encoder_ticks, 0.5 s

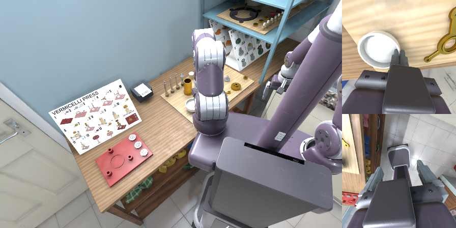R joints -24 21 21 112 0 26 24, 371 -49 243, 0 0 -100, 0 -100 0, 94. L joints 25 40 51 76 1 12 15, 383 336 55, 0 0 -100, 65 -76 0, 5. Torso joints 830. Base. Camera -340 94 948, 51 34 -79, 42 -90 -12
1772,2289,2287,3323,2047,2342,2325,94,2329,2503,2632,2917,2060,2185,2216,5,830,0,0,2048

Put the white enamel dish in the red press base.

1773,2289,2287,3322,2047,2342,2324,94,2538,2412,2676,3036,2043,2115,2172,0,830,0,0,2048
